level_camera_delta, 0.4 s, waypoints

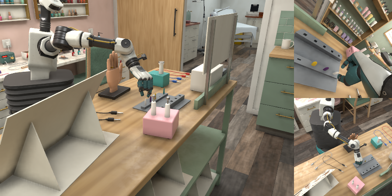R -5 425 1100, 2 99 -15, 73 -12 -68, 12, tips 15 28 124, 15 66 125, 7 44 74, -10 40 66, -22 40 59. Base. Camera 503, 0 38 93, 100 -1 0

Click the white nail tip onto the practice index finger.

R503524498500500500501t500501500i500500500m500499500r500500500l500500500 B500500500
